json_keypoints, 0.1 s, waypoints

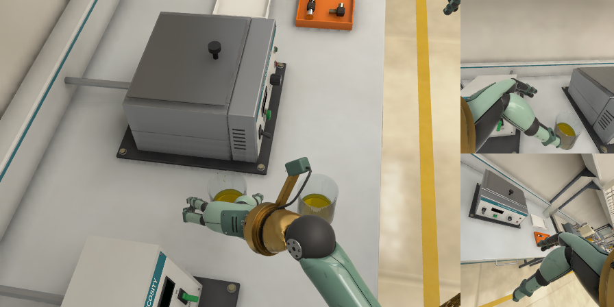R 328 14 301, 0 0 -100, 100 0 0, 81, tips 13 -10 103, 18 89 104, 3 90 105. L 374 438 165, 61 -35 -71, -50 -87 -1, 81, tips 13 10 103, 18 -89 104, 4 -90 105. Camera 9 619 819, 53 -29 -80, -56 -83 -7
{"right": {"points": [328.7, 14.5, 421.0, 278.1, 14.2, 301.1, 378.7, 14.2, 300.9], "thumb": [12.6, -10.2, 103.3], "index": [17.8, 89.0, 104.3], "middle": [3.4, 89.6, 105.3]}, "left": {"points": [300.7, 479.4, 250.5, 349.4, 394.2, 165.0, 399.6, 481.3, 165.9], "thumb": [12.7, 10.2, 103.0], "index": [17.6, -88.9, 104.3], "middle": [3.6, -89.8, 105.5]}}

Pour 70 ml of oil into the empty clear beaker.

{"done": true}
